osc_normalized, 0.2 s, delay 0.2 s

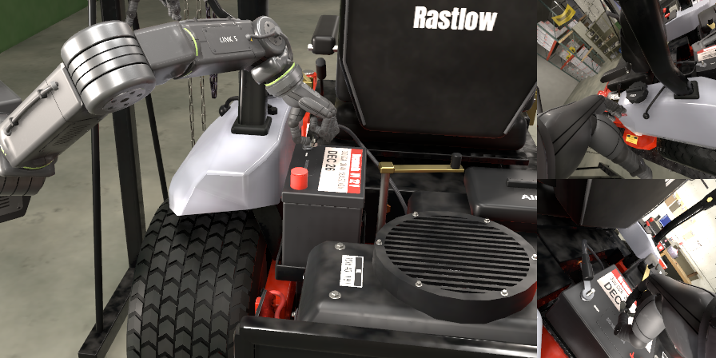R 519 -418 1327, -6 -9 -99, 83 -56 0, 3, tips 15 27 90, 15 48 91, 5 38 54, -8 35 49, -18 35 44. L 403 -80 1496, 0 0 -100, -100 0 0, 81, tips 13 10 103, 18 -89 104, 3 -90 105, -11 -90 102, -24 -88 86. Camera -148 -1189 1780, 53 72 -45, 81 -59 0

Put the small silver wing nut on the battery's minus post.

[0.044, 0.071, -0.015, 0.005, -0.005, 0.110, 1.00, 0.000, 0.000, 0.000, 0.000, 0.000, 0.000, 0.000, 0.000, 0.000, 0.000, 0.000, 0.000, 0.000, 0.000, 0.000, 0.000, 0.000, 0.000, 0.000, 0.000, 0.000, -1.00, 0.000, 0.000, 0.000, 0.000, 0.000, 0.000, 0.000, 0.000, 0.000, 0.000, 0.000, 0.000, 0.000, 0.000, 0.000]
